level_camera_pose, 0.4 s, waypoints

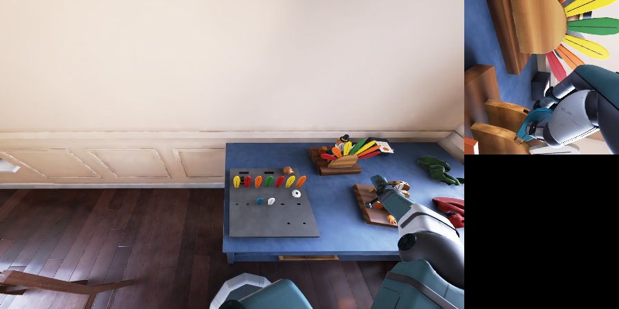R 754 705 370, 73 68 3, 3 -7 100, 2, tips 15 37 124, 22 53 126, 4 54 126. Base. Head 70 50. Camera 855, 0 77 64, 100 0 0
R689676342573568503503493600002t500500500i500500500m500500500 B500500500 E500500

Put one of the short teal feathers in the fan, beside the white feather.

R691678342573568501504494600000t501509497i499492497m500495497
